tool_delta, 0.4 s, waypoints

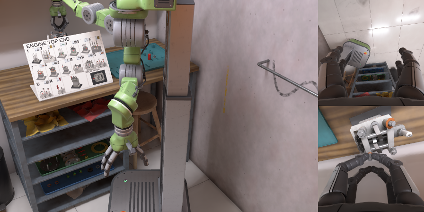R -572 752 2001, -7 98 16, -93 -1 -36, 3, tips 19 -11 144, 18 8 146, -18 5 145, -18 -4 145. L -101 858 940, 0 100 0, -92 0 -40, 126, tips 18 74 147, 18 -74 147, -18 -74 147, -18 74 147. Base. Camera 1782, 1 54 84, 100 -2 0

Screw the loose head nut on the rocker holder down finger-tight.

R502484500518499597497t499522487i501461471m500463472r500537472 L498499499500500500500 B500500500
